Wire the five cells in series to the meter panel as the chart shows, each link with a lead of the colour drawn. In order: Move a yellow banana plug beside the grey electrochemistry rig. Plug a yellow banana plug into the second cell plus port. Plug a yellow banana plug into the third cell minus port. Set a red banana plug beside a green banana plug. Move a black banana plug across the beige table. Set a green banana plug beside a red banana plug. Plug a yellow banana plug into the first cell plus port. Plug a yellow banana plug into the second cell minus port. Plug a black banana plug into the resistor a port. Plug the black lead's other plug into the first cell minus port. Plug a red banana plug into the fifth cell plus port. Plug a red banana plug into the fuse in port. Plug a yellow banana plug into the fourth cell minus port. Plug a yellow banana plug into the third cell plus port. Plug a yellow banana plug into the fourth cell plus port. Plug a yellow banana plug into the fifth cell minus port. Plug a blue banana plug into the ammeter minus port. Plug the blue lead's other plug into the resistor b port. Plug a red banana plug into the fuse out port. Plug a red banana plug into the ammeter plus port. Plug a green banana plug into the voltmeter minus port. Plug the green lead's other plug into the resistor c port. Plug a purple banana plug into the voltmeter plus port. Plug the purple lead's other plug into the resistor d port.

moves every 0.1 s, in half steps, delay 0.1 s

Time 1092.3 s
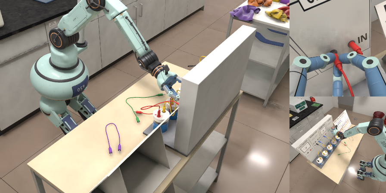C537 R543692498559526424435571474008t500487645i509505643m490506644e452618581

hold
hold
R501502496
R503504497
R503504497
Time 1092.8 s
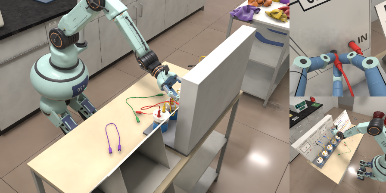C537 R544692497559526424435571474008t500487645i509505643m490506644e452618581

R504504495
R504502495
R505502497
R506504495
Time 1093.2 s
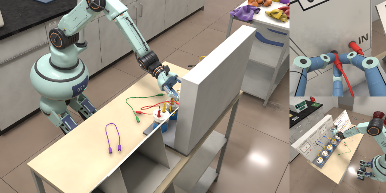C537 R544692497559526424435571474008t500487645i509505643m490506644e452618581

R506504494
R506502494
R507502492
R509502492
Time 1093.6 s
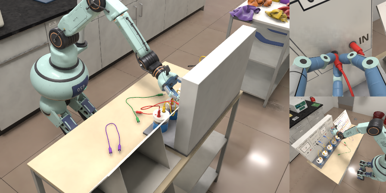C537 R544692497559526424435571474008t500487645i509505643m490506644e453619581

R509502492
R509502490
R512504489
R512504489
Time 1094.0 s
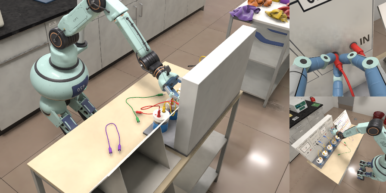C537 R545692496559526424435571474008t500487644i509506643m490506644e453619580

R511502493
R511504491
R513504491
R514504490
R503504497
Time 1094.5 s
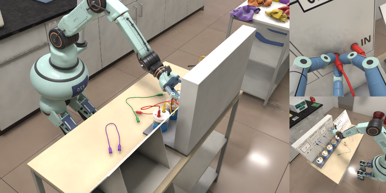C537 R546692496559526424435571474008t500488644i509506643m490507644e453620580

Rm520487486
hold
hold
hold
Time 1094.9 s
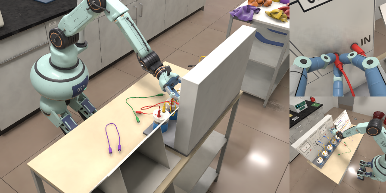C537 R545692496559526424435571474008t500487644i510506643m490507644e453619580

hold
R503504497
R501502496
hold
R501502498
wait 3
R501502498
R498502499
hold
R498502499
Rt500516490i481490487m520488486
R498502501
hold
R498502499
hold
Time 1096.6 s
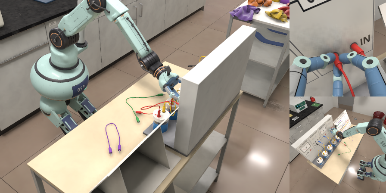C537 R545692496559526424435571474008t500487644i510505643m490506644e453619581

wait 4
R500500500
hold
hold
hold
R500500500
hold
hold
hold
Rt500513493i485492490m515491490
Rt500504498i495497497m505497497
Rt500499500i501500500m499500500
Rt500498500i502501500m498501500
hold
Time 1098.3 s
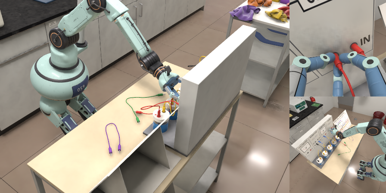C537 R545692496559526424435571474012t500484645i512506644m488507644e453619581

hold
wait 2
R495492509500498500500t500498500i501501500m499501500
R490484518499494504500
R485476527498490512500t500499500
